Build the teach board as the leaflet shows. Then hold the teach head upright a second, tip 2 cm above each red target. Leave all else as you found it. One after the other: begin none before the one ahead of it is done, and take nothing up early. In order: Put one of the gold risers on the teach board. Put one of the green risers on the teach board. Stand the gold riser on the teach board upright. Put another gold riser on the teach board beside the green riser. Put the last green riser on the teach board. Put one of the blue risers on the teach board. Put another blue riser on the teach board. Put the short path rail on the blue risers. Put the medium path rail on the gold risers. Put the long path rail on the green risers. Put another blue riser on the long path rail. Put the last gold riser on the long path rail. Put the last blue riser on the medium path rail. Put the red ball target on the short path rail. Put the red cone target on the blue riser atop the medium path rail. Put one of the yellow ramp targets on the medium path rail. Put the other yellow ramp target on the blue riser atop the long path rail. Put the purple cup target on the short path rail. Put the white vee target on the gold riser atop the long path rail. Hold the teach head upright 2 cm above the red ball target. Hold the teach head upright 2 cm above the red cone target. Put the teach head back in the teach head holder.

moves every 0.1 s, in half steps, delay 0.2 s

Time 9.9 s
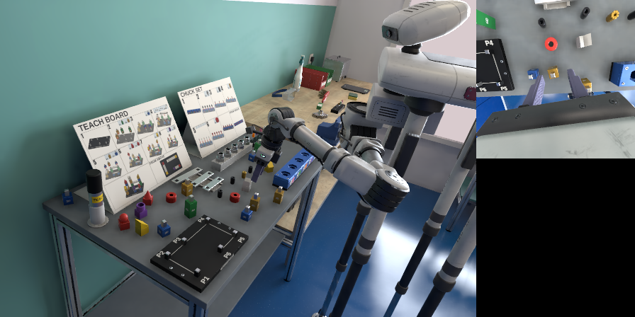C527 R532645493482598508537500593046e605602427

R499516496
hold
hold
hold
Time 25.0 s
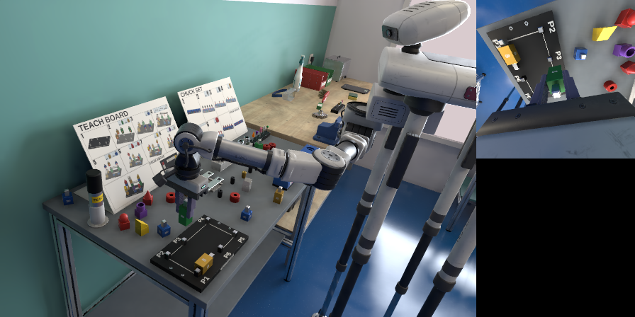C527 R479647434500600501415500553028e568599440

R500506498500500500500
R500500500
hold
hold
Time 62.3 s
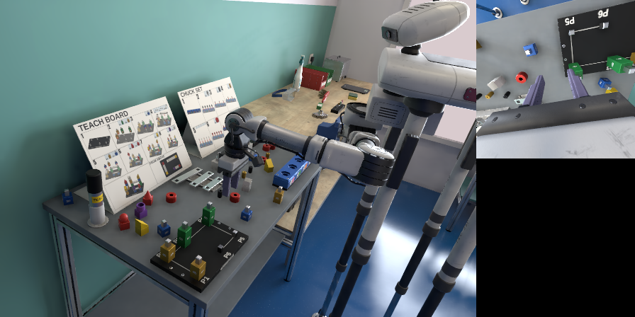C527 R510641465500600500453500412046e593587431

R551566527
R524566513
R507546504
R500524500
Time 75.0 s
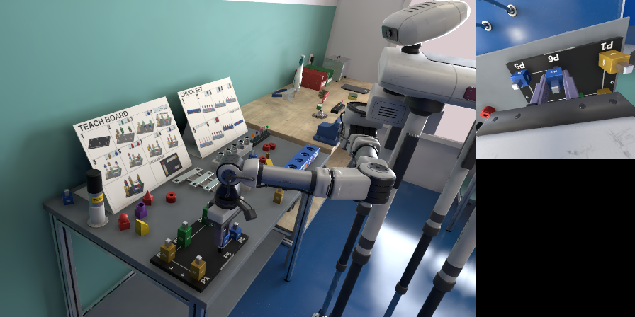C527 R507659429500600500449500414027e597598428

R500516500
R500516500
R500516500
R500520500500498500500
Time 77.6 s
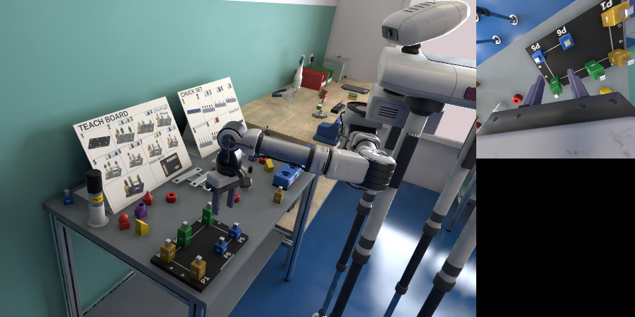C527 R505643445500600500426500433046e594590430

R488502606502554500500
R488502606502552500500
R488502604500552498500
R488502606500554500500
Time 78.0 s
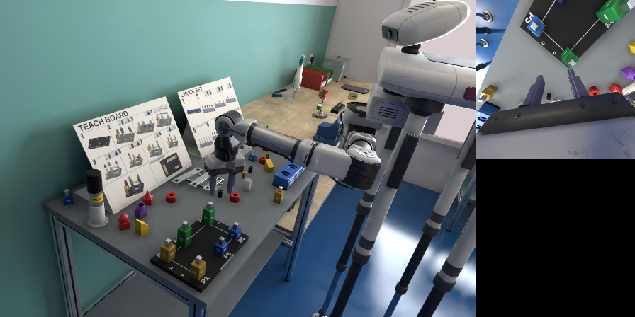C527 R503644467499600500406499465046e586591432

R488504606500554500500
R488502606500552500500
R488502604500552500500
R488506604502554500500
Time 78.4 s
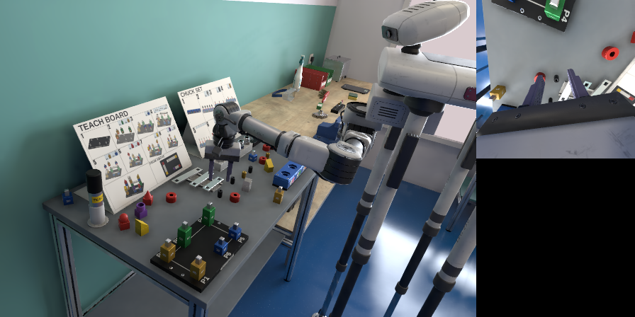C527 R500644488500600500400500502046e574591437

R489516602502554500500
R490530584500542500500
R493548552500526500500
R497546522
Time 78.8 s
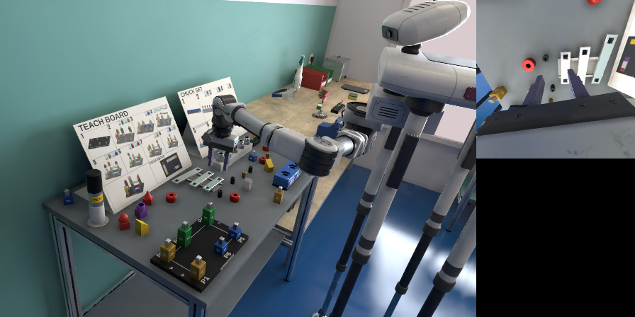C527 R498645507500600500406500535046e561592446

R499528506
hold
R500500500
hold
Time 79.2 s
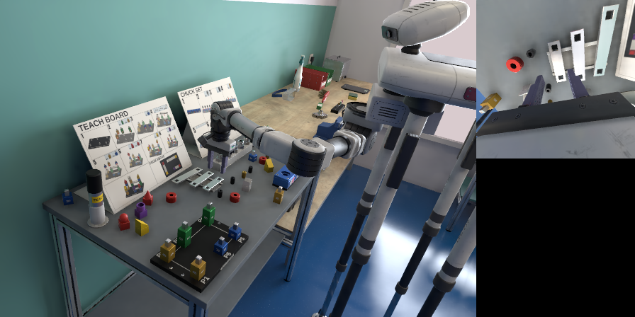C527 R497653516500600500413500550046e556596449

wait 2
R500500500500502500493
hold
R500500500500500500500
hold
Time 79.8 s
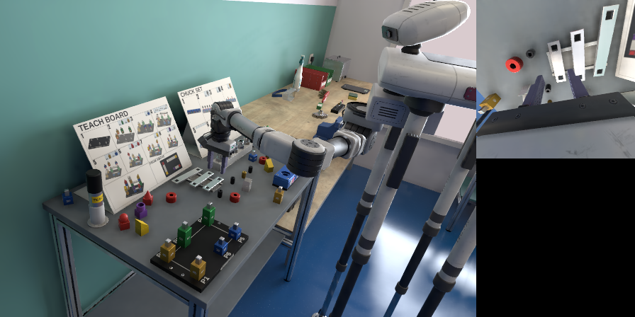C527 R497654516500600500413500549046e557596449

R498512502
R493534503
R491550502500502500500
R494554501
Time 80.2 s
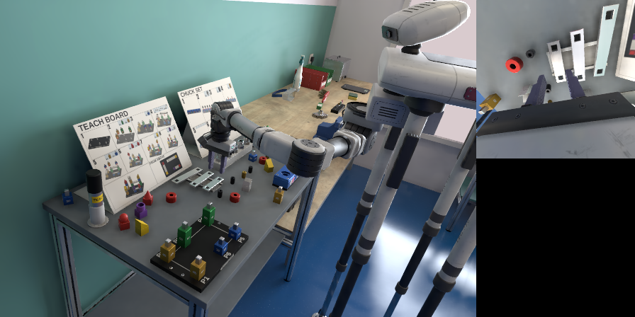C527 R497654516500600500413500550039e556596449

R498548502
R500540500
R500530500
R498524498
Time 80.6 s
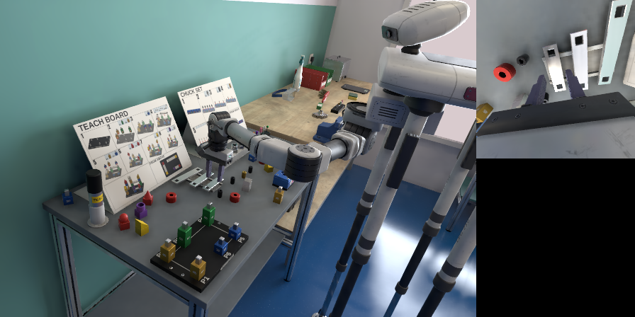C527 R495664517500600500414500550039e555601450

R500518500
hold
hold
hold
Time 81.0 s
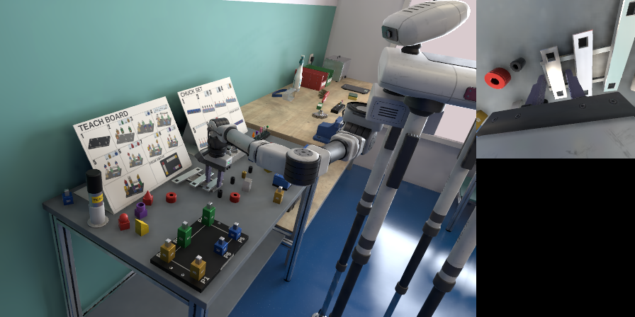C527 R495670517500600500414500550039e555604450

R500500500500500500461
hold
hold
hold
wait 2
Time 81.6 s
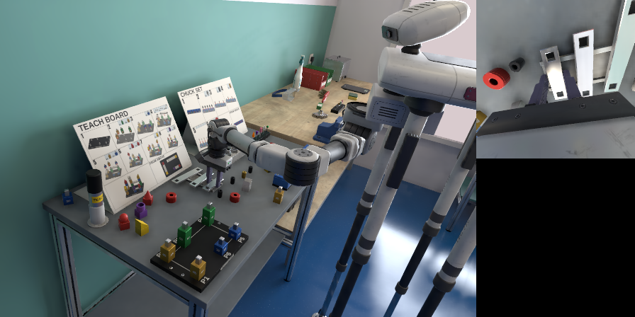C527 R496670517500600500414500551031e555604450

R500498500
R500490500
R500476500
R500460498e500490500
R500448498
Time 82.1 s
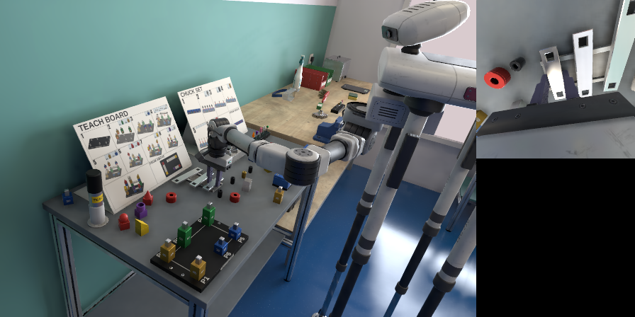C527 R495669517500600500414500551027e555604450

R500442500
R500438500
R500442502
R501450494
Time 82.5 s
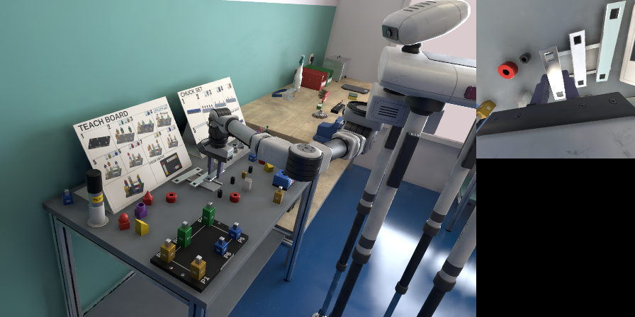C527 R496659517500600500414500550027e556600450

R508466463
R516478424
R521484390
R525484370
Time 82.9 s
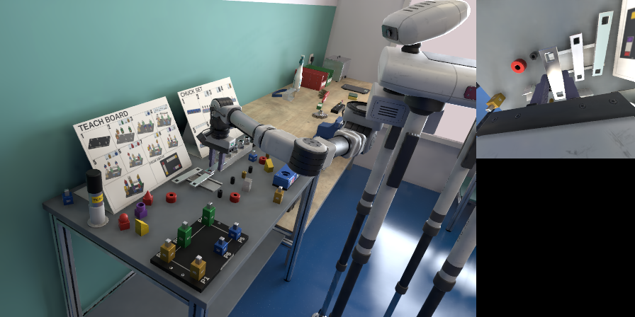C527 R497650512500600500414500551027e557595448

R529484363
R529484361
R529482363
R529482363
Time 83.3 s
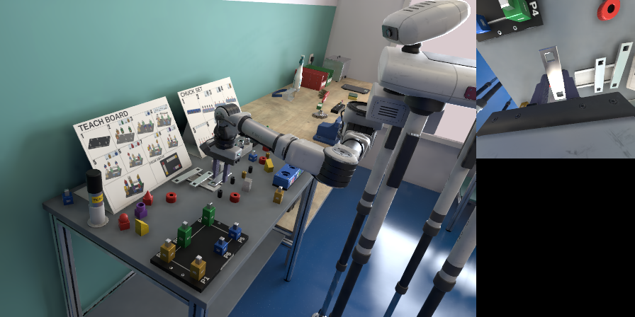C527 R502646486500600501414499551027e574594437

R529482363
R529488363
R526504367
R524526378
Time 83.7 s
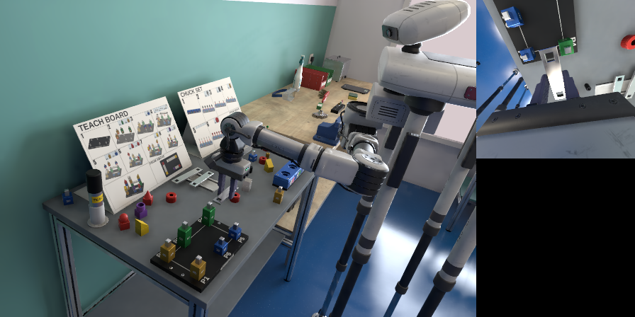C527 R508643458500600501414499550027e591594430

R515550417
R509560459
R502544488
R500518498
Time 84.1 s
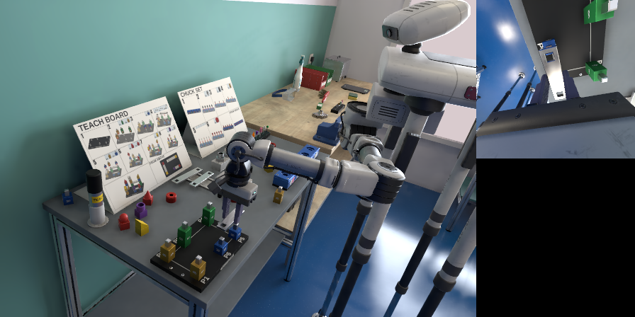C527 R512649438500600501414500550027e601596428

R500502502
hold
hold
hold
R500508502
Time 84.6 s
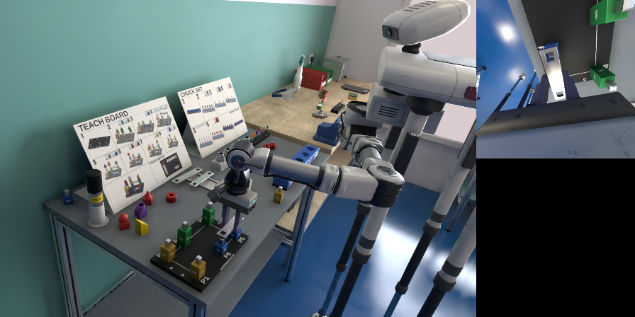C527 R513653437500600500414500550027e602599427

R498516502
R498518502
R498516500
R500516500
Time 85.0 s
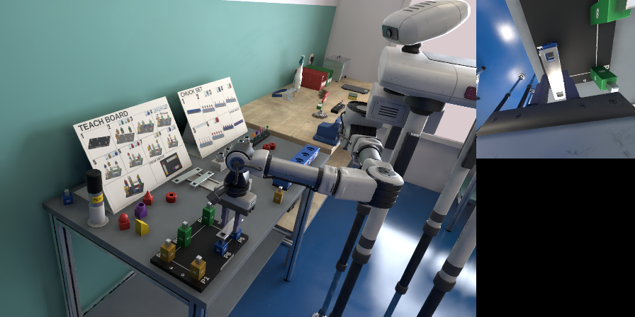C527 R512655437500600500414500550027e602600427

R500516500
R500520500
R500524500
R500522500
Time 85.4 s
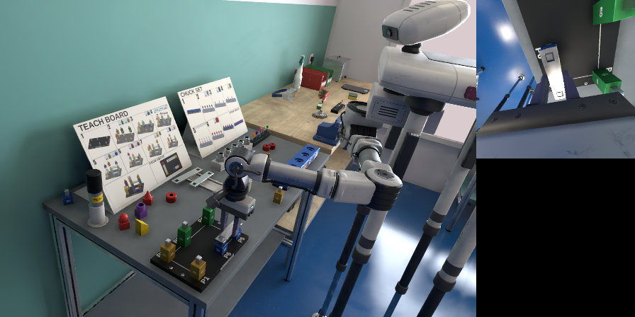C527 R512659437500600500414500551027e601602427

R500516500
hold
hold
R500512500498500500519
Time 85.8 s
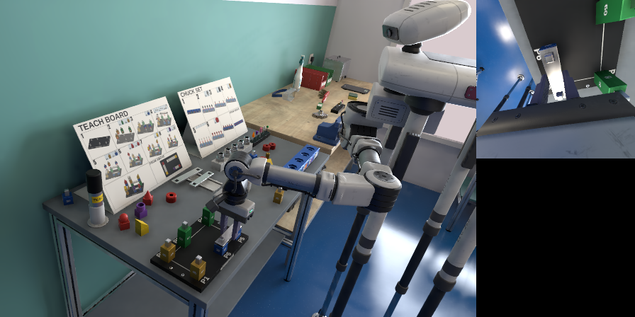C527 R512661437500600500414500550027e601603427

Re500510500
hold
hold
R500512498500500500500
hold
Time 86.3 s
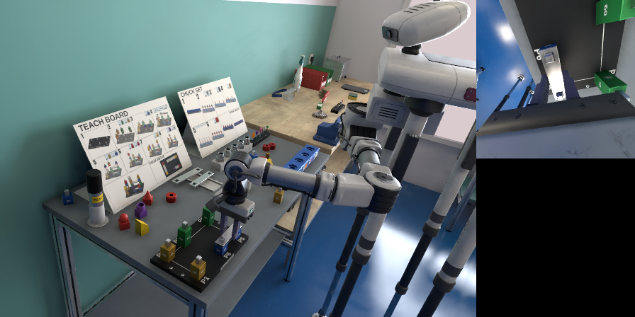C527 R512661437500600500414500550030e601604427

hold
hold
R500480502
R500446502
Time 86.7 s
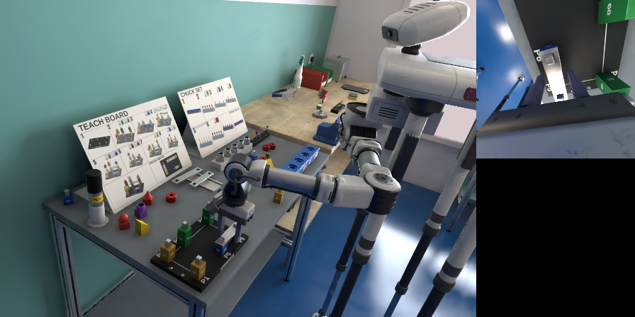C527 R512663437500600500414500550046e602605427

R497414514
R491402535
R480422567
R469460600
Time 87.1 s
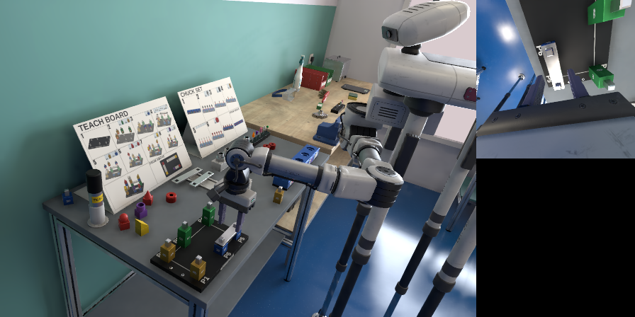C527 R512651439500600500414500550046e601600427

R462492623
R458504632
R458506632
R460506631
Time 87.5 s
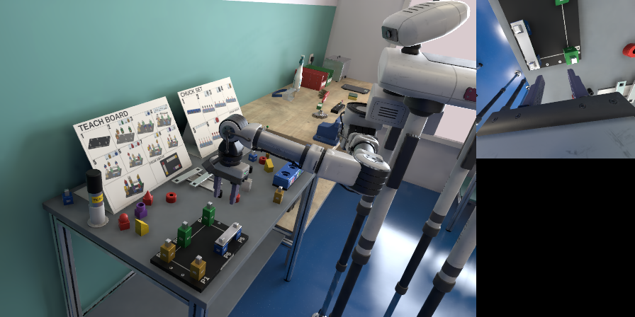C527 R505643459500600500414500550046e592593430

R460504631e414502541
R460504631e412504547
R458504630
R460504631
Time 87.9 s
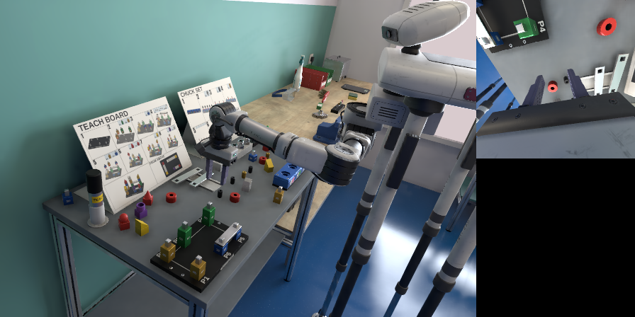C527 R497644486500600499414500550046e575593437

R460508629
R461514625
R469530600502498500500
R481548559
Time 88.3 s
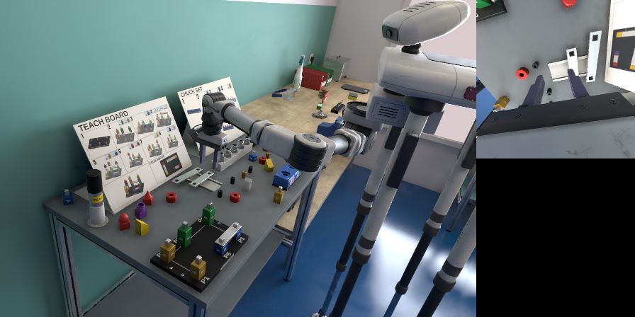C527 R488646512500600499414500550046e556592450

R493548523
R499528504
R500508500
hold
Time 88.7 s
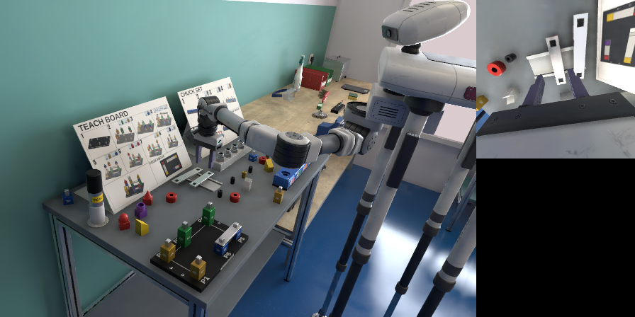C527 R485654523500600500413500550046e547596458

R500500500
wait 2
R496530501
R493558503500502500500
R493572503
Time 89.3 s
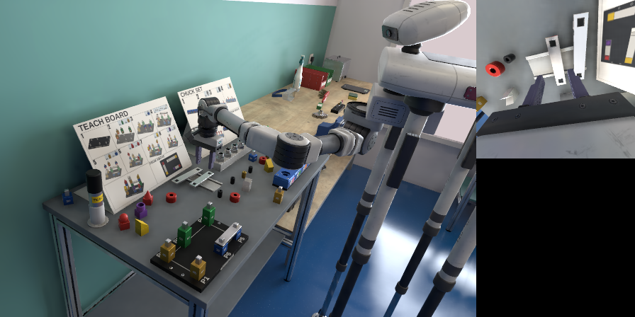C527 R485654523500600500413500550046e547596458

R496560501
R498544500
R500530500
R500516500
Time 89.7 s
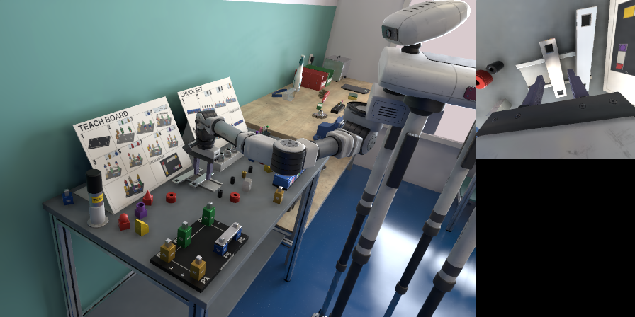C527 R484666523500600500414500550046e546602459

hold
hold
hold
R500500500500500500460
R500500500500500500460
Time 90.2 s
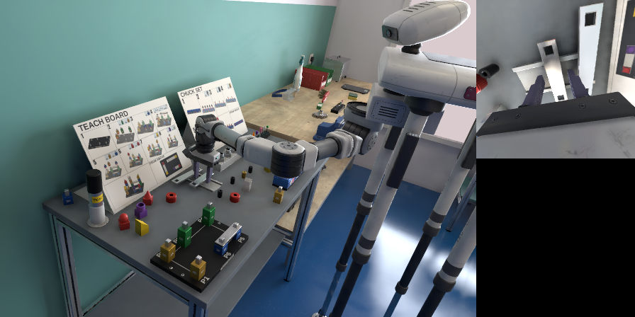C527 R484670523500600500414500550046e546604459

R500500500500500500460
hold
hold
R500500500500500500465
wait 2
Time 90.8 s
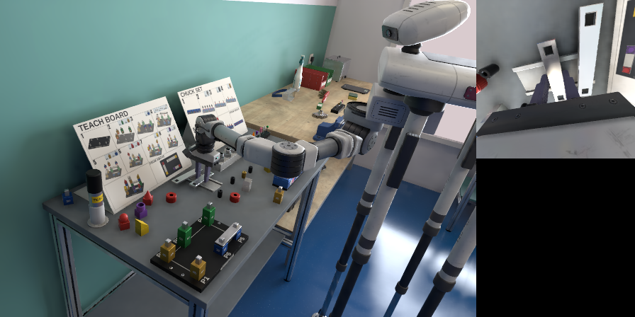C527 R484670523500600500414500550028e546604459

R500480500
R500442500
R500402500
R500374500e502446502
R501380478500490500500e512448492
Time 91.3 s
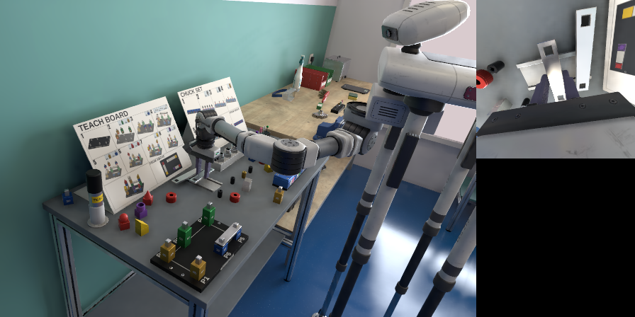C527 R484666523500600500414500550027e547602459

R499410436500474500500
R498448395500458500500
R499478371500450498500
R498494363500446498500
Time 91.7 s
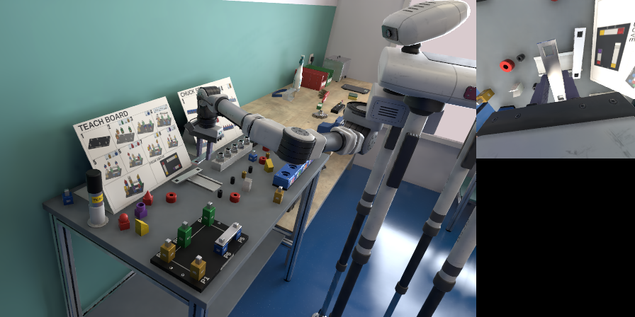C527 R484642515499600500408499540027e549591457

R497502360498444500500
R497502362498444500500
R497502360500444500500
R499500361500444500500
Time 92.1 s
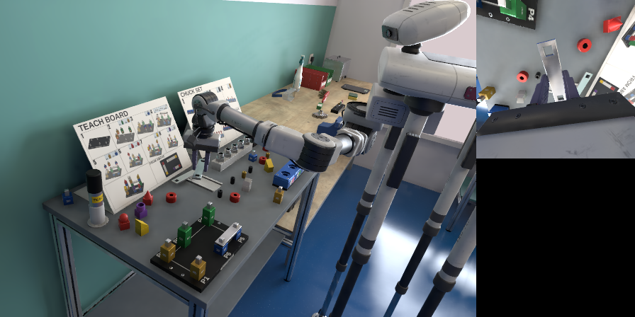C527 R483641488500600500400500503027e561590446

R499500361500444500500
R497500362498446500500
R497502362498446500500
R497500362498444502500
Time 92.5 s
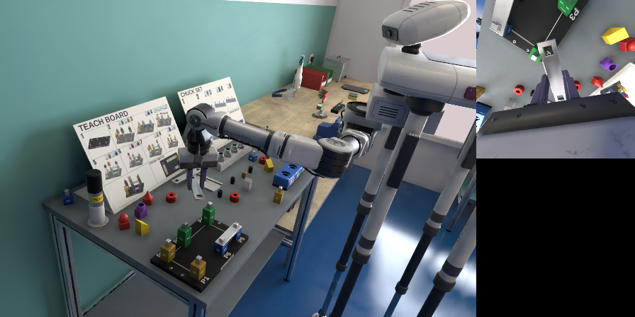C527 R483641459500600501407501464027e570590440

R499500361500444502500
R499502361500444502500
R498508365500446500500
R497522389498456500500
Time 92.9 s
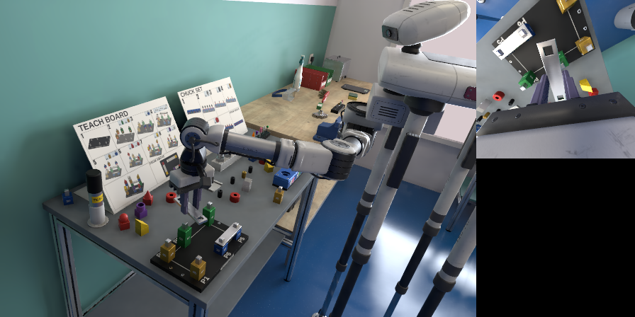C527 R483641431500600501428500431027e572590438

R497546428498472500500
R497548467498486502500
R496530489
hold
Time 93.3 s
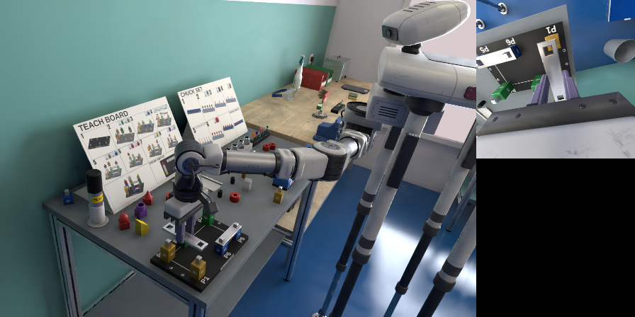C527 R483647411500600501449501414027e568593441

hold
R500500502
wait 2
R500506500500500498500
R500514498500498498500
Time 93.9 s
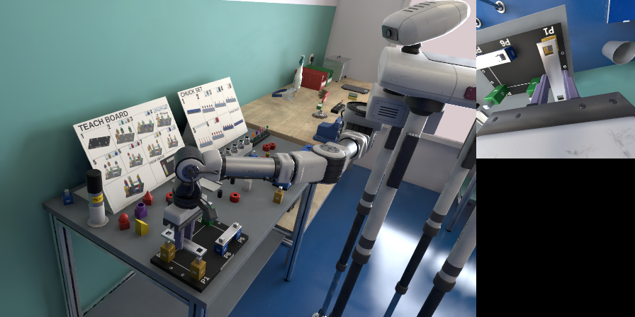C527 R483649411500600500450500414027e568595440

R500518498
R500516498
R500514500
R500516500
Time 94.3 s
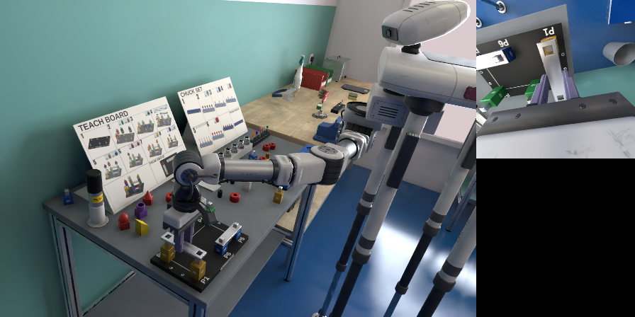C527 R483652411500600500450500413027e567596441

R500520500
R500524500
R500522500
R500516500
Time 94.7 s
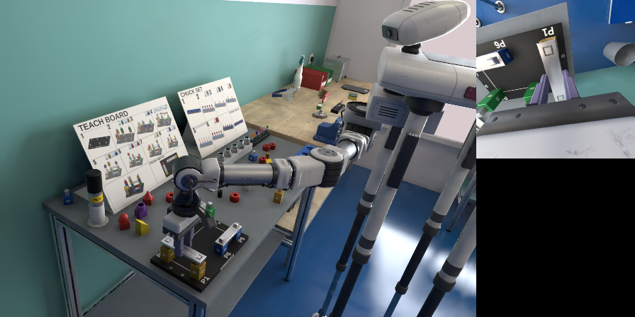C527 R483655411500600500450500413027e567597441

R500508500
hold
hold
R500508500500500500519
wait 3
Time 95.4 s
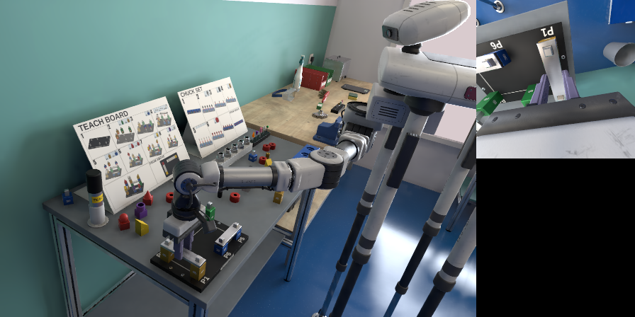C527 R483658410500600499450499413027e568599440

hold
R500500500
R501474506500502500500
R498436520500508500500
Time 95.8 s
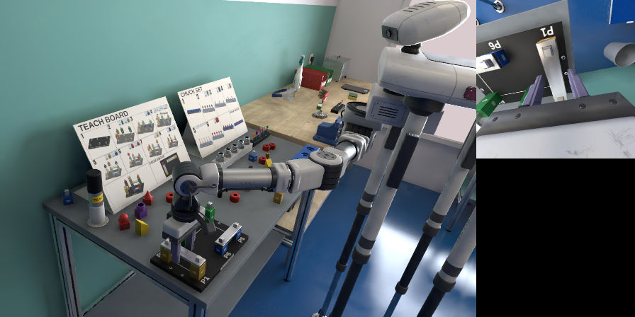C527 R483659411500600500450500413046e568599440

R495418550500520500500
R493436592500536500500
R490466623500548500500
R490490635500552498500
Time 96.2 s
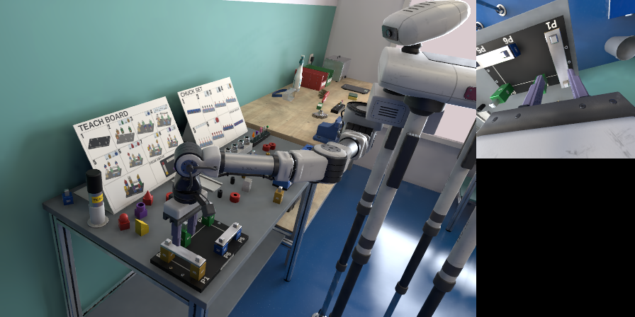C527 R482647417500600500442500418046e569594440

R489502639502554498500e493506505
R488506643502554498500e483508511
R490508641500554500500e474506515
R489506641500554500500e467504522
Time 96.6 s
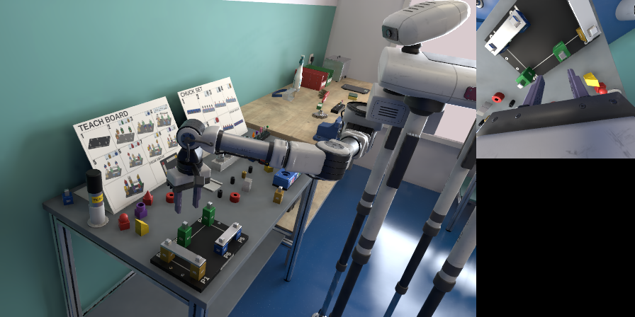C527 R480645444500600500417500445046e570592440

R489506641502554500500
R489506641502554498500
R490506641500554500500
R490506641500554500500
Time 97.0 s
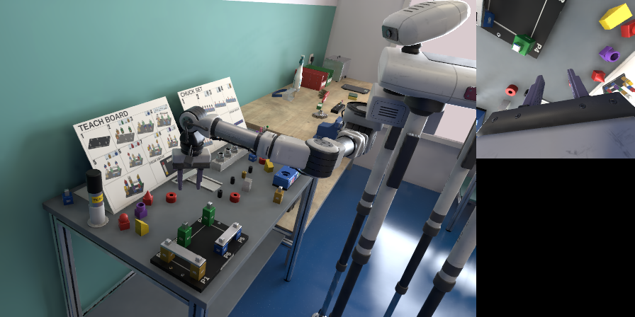C527 R477646473500600500402500480046e563593444

R489506639500554500500
R489506639502554500500
R489506641502554500500
R489506639500554500500
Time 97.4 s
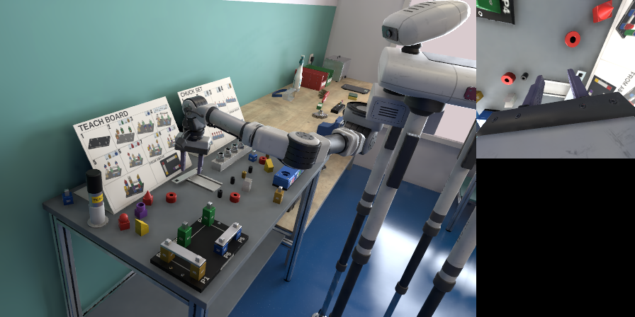C527 R475647501500600499402500518046e553593453

R490506625500548500500
R493504599500538500500
R496502565502524500500
R498500530502512500500
